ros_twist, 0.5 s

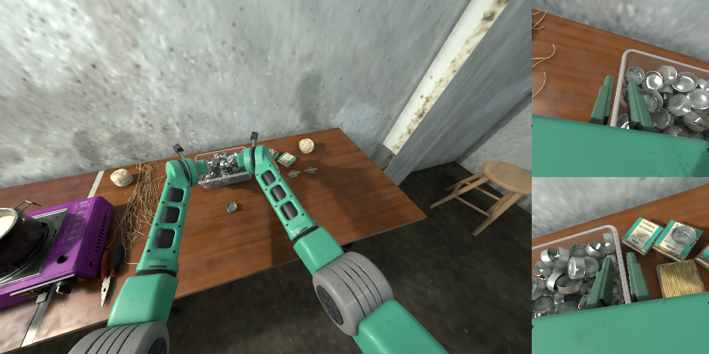R 847 -120 11, 78 -1 -62, -2 -100 0, 22. L 853 100 11, 78 -2 -62, -2 -100 0, 22. Base. Head -17 49. Camera 275 -23 532, 63 -19 -75, -29 -96 0

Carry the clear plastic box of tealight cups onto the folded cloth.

right_twist: {linear: {x: 0.001, y: 0.002, z: -0.002}, angular: {x: 0.00, y: 0.00, z: 0.00}}
right_gripper: {position: 0.000}
left_twist: {linear: {x: -0.001, y: -0.002, z: -0.002}, angular: {x: 0.00, y: 0.00, z: 0.00}}
left_gripper: {position: 0.000}
cmd_vel: {linear: {x: 0.000, y: 0.000}, angular: {z: 0.000}}
head: {pan: 0.00, tilt: 0.00}
